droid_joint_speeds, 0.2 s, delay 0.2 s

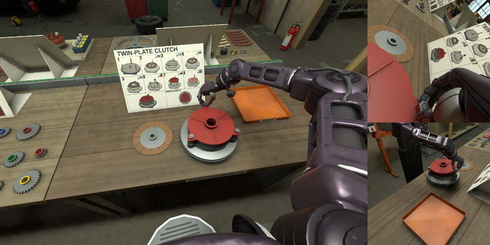R joints 89 51 -107 76 122 -45 -49, 565 -224 978, -1 -1 -100, 53 85 -1, 11, tips 13 28 104, 20 53 105, 6 51 104, -8 36 47, -18 35 43. Torso joints 733. Base. Head -13 52. Camera 125 -21 1447, 60 -14 -79, -23 -97 0

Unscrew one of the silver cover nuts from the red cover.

[-0.15, -0.57, 0.21, -1.11, 0.13, -1.17, -1.48, 1.00, 0.000, -0.005, 0.000, 0.000, 0.000, 0.000, 0.000, 0.000, 0.000, 0.000, 0.000, 0.000, 0.000, 0.000, 0.000, 0.010, 0.000, 0.000, 0.00, 0.00, 0.00]
